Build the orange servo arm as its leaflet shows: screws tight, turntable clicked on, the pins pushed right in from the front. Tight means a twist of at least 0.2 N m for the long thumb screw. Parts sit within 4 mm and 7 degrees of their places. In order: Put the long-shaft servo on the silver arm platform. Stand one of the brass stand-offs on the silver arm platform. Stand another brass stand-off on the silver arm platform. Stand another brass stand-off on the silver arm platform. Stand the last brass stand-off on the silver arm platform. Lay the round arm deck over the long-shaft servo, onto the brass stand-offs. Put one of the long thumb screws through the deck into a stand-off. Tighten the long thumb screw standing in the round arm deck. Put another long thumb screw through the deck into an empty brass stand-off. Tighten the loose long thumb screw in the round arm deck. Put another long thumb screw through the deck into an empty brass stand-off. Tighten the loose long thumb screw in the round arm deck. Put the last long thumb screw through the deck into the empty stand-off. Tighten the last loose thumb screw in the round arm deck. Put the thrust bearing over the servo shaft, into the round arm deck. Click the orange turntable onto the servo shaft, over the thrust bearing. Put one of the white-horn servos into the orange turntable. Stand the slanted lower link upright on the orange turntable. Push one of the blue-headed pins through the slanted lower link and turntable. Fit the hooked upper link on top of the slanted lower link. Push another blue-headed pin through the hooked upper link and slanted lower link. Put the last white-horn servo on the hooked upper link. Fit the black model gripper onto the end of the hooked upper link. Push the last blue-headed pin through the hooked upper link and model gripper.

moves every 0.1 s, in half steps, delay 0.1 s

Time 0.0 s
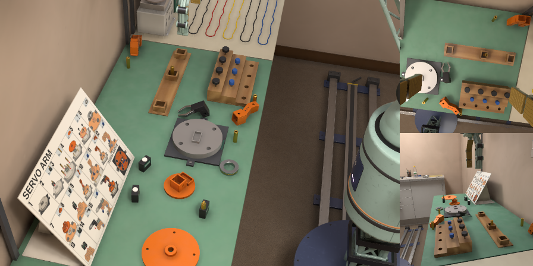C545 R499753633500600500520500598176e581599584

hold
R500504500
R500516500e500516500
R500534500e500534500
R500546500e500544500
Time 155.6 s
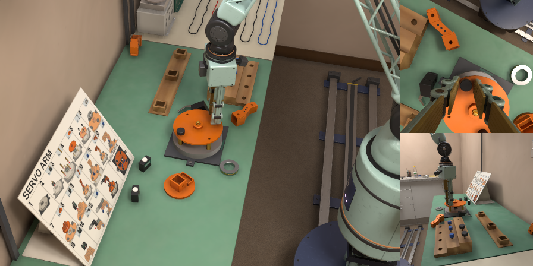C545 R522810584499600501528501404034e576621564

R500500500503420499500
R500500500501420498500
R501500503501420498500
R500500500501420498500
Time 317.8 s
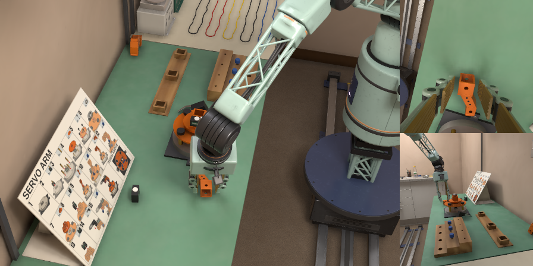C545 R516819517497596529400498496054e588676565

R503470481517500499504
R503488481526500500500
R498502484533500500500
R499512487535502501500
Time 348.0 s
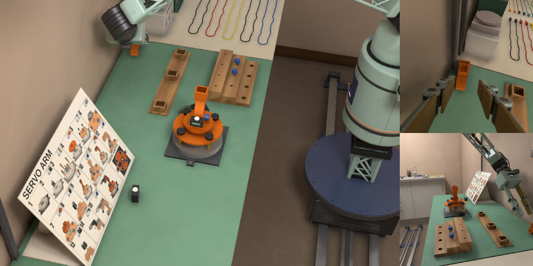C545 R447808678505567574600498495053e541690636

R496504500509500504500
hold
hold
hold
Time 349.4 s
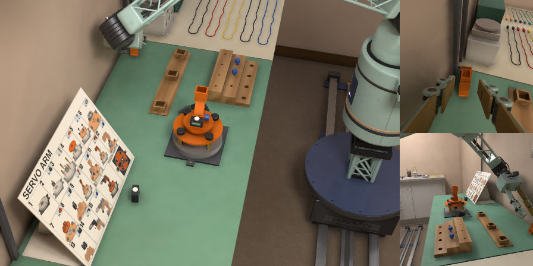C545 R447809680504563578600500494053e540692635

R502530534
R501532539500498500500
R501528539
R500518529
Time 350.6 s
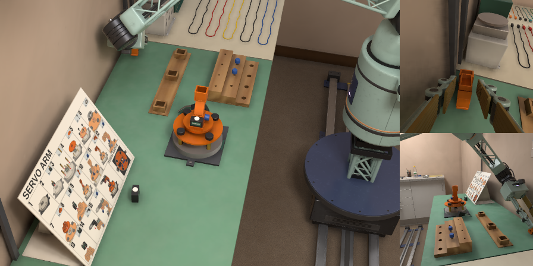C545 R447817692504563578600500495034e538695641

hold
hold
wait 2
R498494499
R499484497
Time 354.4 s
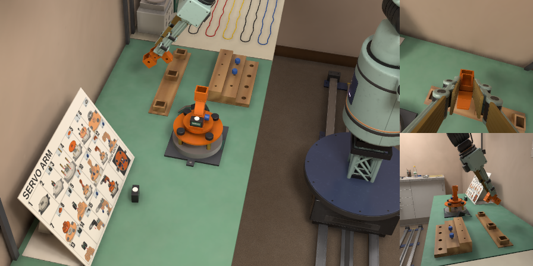C545 R477784637446584499501502600028e598622651

R513498484496486502500
hold
R507506500498498499500
hold
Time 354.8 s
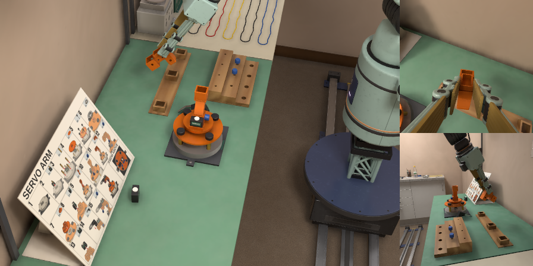C545 R478782634444583492492504600028e599621652

hold
hold
R398390503498500522500
R687722490504500457500
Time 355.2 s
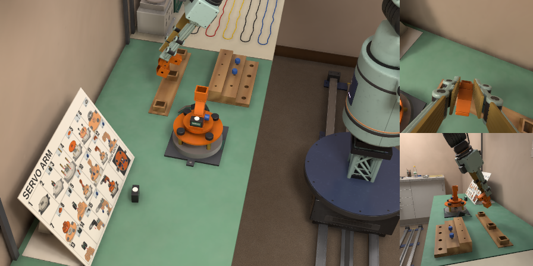C545 R481784633446583491493506600029e586631645

R275302502
hold
R478550500508508491500
R563548517
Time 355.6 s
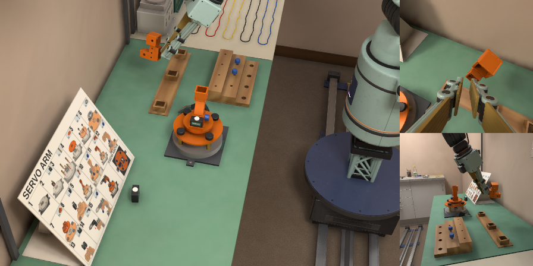C545 R483790633448585490490506599017e596624652

R494510501
R507508504501500498500
hold
hold
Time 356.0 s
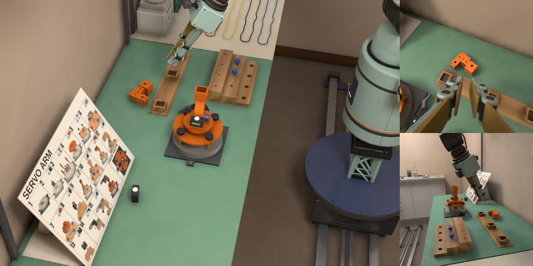C545 R487793634450587492491504600017e596624651

hold
hold
hold
hold
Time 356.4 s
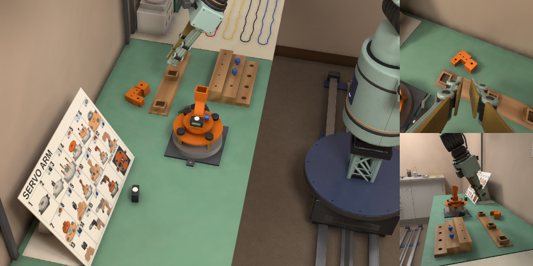C545 R487793634451587493492504600017e596624651

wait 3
R494504498503504499540
R488510497504508498540
R477518492508514495540
R465522492509520494540
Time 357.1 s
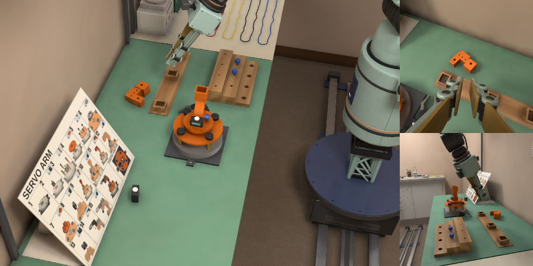C545 R485795634452587496496502600017e593626648

R454530490511526490540
R446534491512528489540
R444532490510530488540
R446530491506532487540
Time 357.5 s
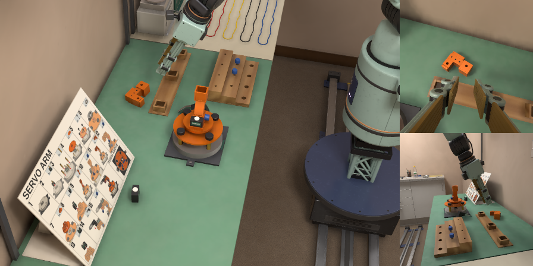C545 R475802632460591511515495599050e582637640

R449532491503530488540
R451536492500528488540
R451538492497528486500
R453536491494528487500
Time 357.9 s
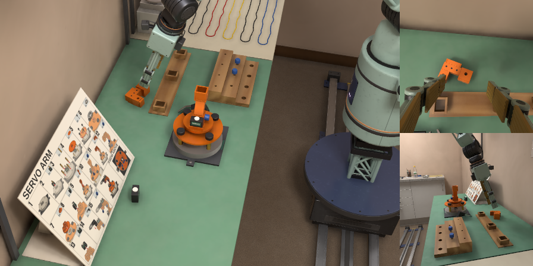C545 R464809630475595520536490593107e568651635

R459530490491524487500
R465526492492518490500
R475518494493512493500
R484510495495508497500
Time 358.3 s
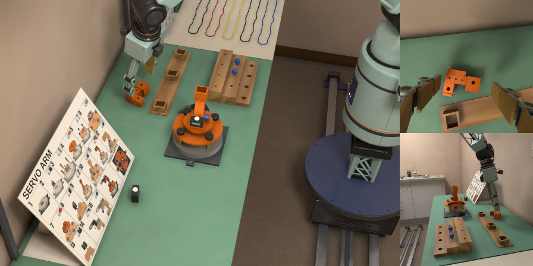C545 R456815628489598518551490586111e557664635

R494502498
hold
hold
hold
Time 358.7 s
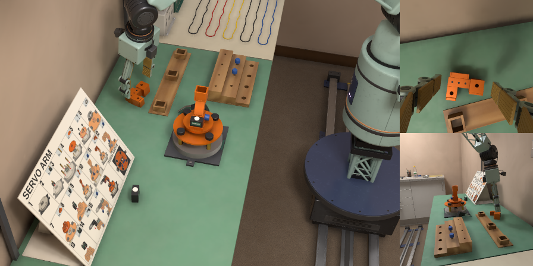C545 R454816627490598517553491584111e557665635

hold
hold
R502500501
hold
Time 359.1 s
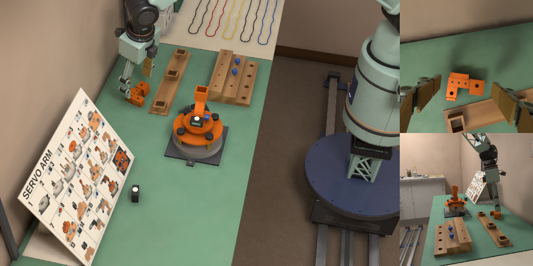C545 R455816628490598517553491585111e557664635

hold
hold
R500510500498500499500
R497522501
R495536504
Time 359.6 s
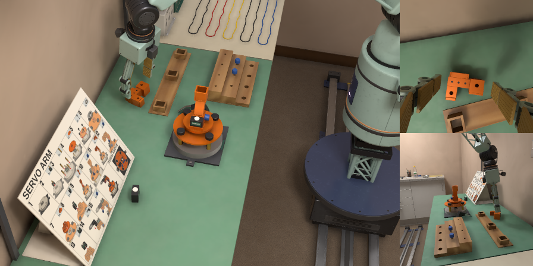C545 R454818628490598516553491585111e556666636

R497540505
R498534506
R500520504
R499506502
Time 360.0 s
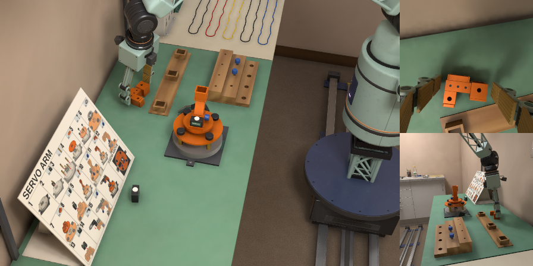C545 R454825629490598516553491585111e553669636

hold
R500500500500498500500
R500500500500498500464
hold
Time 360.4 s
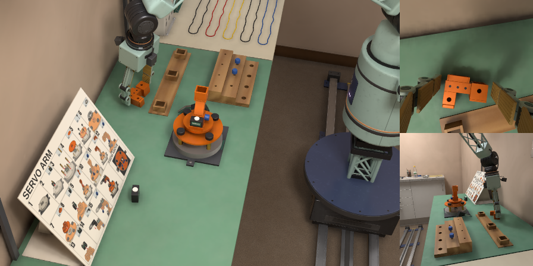C545 R454825629490598516552491585111e553670636

hold
hold
hold
hold
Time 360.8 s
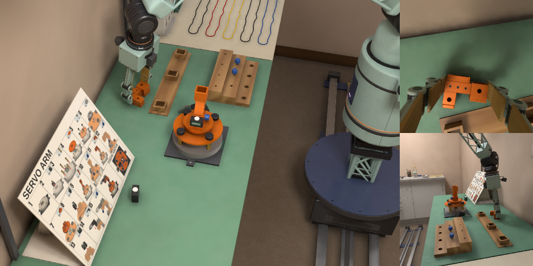C545 R454825629490598516552491585087e553670636

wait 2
R500492500
R501484498
R503466495500504500500
R505454489500508500500
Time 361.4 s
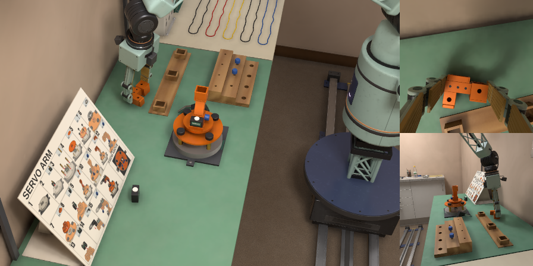C545 R454823629490598516552492585087e554667636

R507450478500514500500
R510460470500520500500
R511476464501528498500
R512488460501534498500
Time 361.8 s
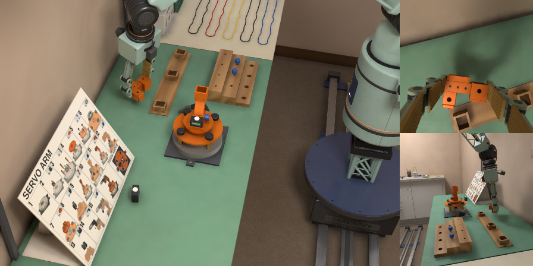C545 R456814624491598517563492578087e558664632

R514498457501534498500
R516500453500534500500
R517498451498534499500
R517498451498534499500
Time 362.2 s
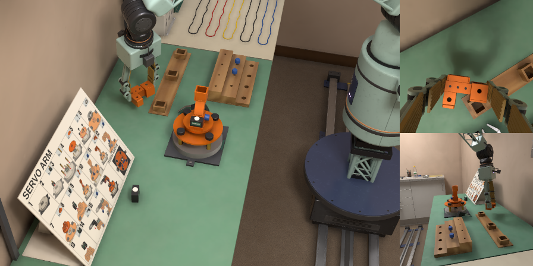C545 R459813614497598519581492558087e557667626

R517496451498534499500
R516498453500534500500
R515500455500534500500
R515504455498534499500
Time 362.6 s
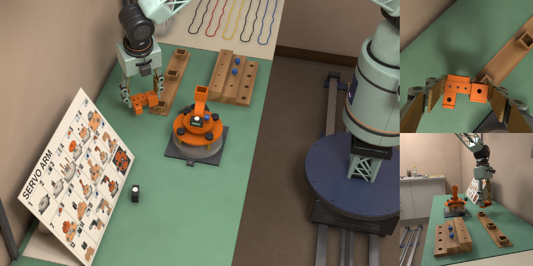C545 R462813604502598519593492535087e557670620

R514510452498534499500
R514516452498534499500
R513526458500530500500
R512534467500526500500
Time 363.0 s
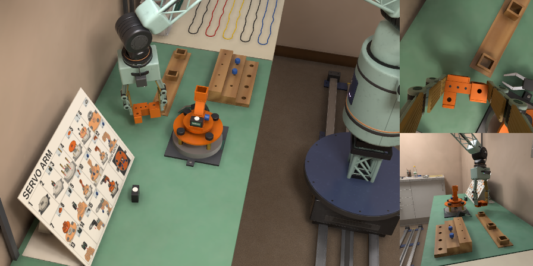C545 R465816593507598518599491509087e556676614

R508534477497518501500
R504522486497510501500
R502508494
hold
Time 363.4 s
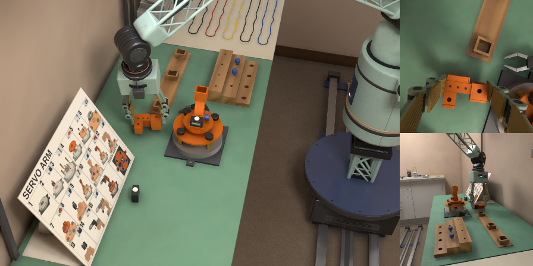C545 R467822589509598517600491497087e554679612

hold
hold
R500502500
R500506500497500501500
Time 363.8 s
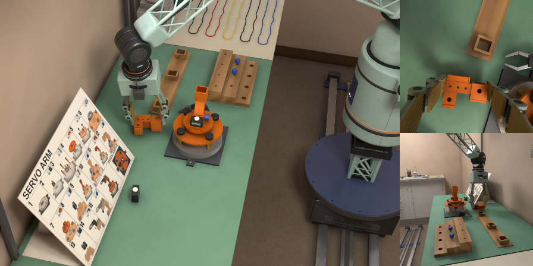C545 R467822589509598517600491498087e554679613

R499510502
R499510502
R500508500
R500504500
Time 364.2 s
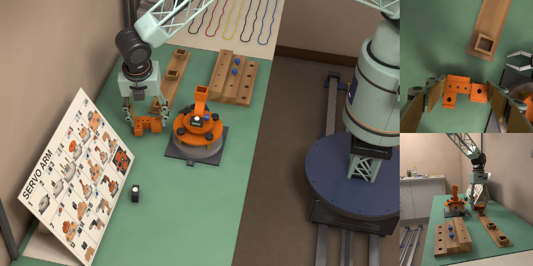C545 R467824589509598516600491498087e553680613

hold
hold
R500500500500500500521
hold
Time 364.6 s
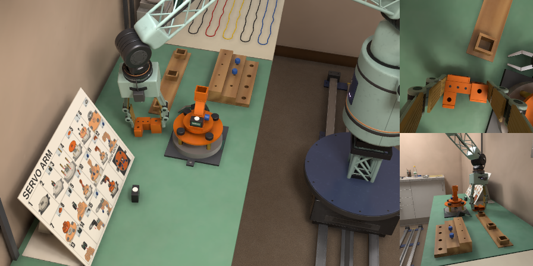C545 R467825589509598516600492498087e553680613

hold
hold
hold
hold
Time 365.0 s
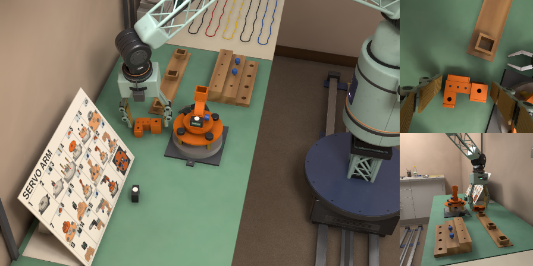C545 R467825589509598516600492498108e553680613

hold
R500492500
R499482497
R497470493497500501500
R495464492493500500504
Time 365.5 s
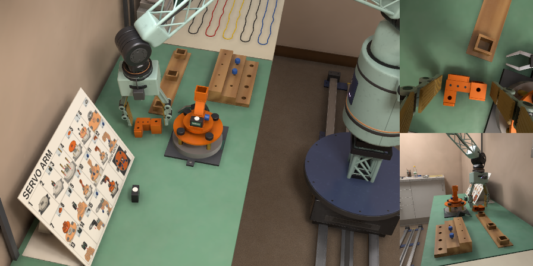C545 R466821588508599515600492498108e554678613

R495468497487502499500
R497478505479502499500
R499494509469502499500
R504502512464502501500
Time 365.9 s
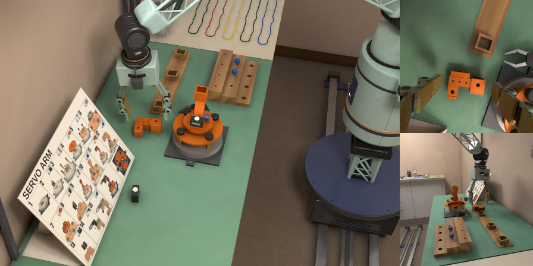C545 R466817589509600501600492498112e555673621

R502506516462504499500
R502506516461504498500
R501508517460504500500
R501506520460504500500
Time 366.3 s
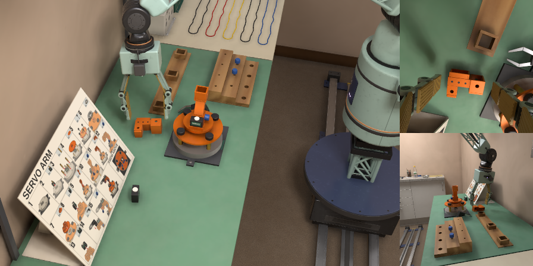C545 R466818592508597475600492498112e554668635

R501504520460504500500
R498506518460504500500
R499506516461504498500
R499506516461504498500
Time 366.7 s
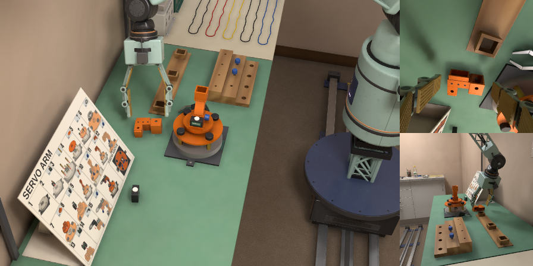C545 R466819595506586450600492497112e551670649

R502506516458504499500
R502508516460504500500
R501510517460502500500
R500506514460502500500
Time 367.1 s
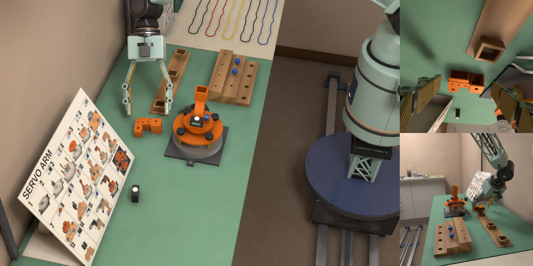C545 R467820598504570428600491498112e545677661

R499508516462504499500
R501506513467504500500
R501504510476502501500
R502504504484502499500
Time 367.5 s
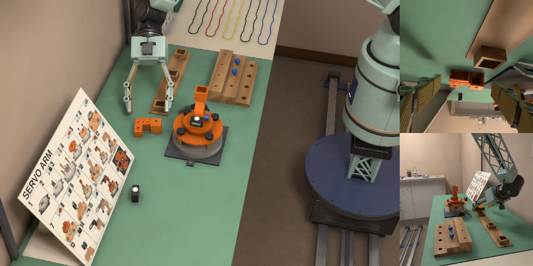C545 R467821601502553415600492497112e540686670

hold
R500502500497500501500
R500500500
hold
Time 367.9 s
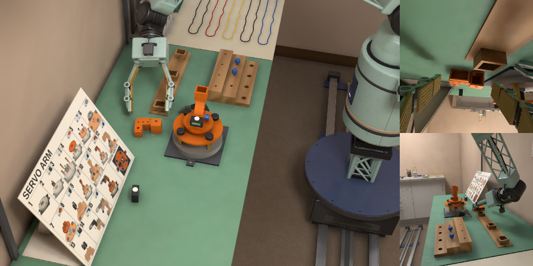C545 R467822601502550413600492497112e540688671

hold
hold
hold
R501502498
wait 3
R500506493
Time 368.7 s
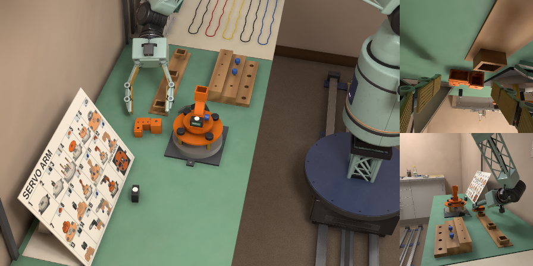C545 R467822601502550413600492497112e539688671

R499512483
R498518473
R499520468
R501516472500500500500
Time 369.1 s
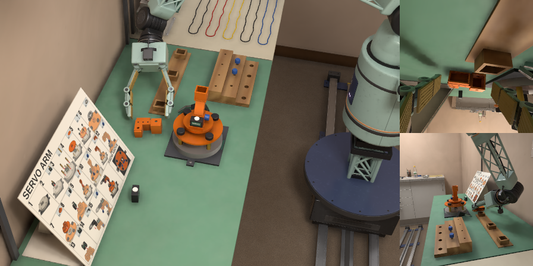C545 R467825596502550413600491497112e538690668

R502510482
R501502491
hold
R500500500
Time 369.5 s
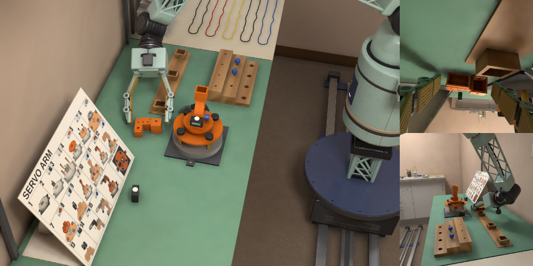C545 R467827593502550413600491498112e538691666

R499500502500500500464
hold
hold
hold
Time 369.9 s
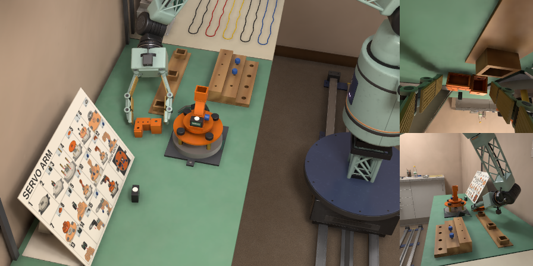C545 R467827594502550413600491498092e538691666

hold
hold
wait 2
R500492500
R499484502
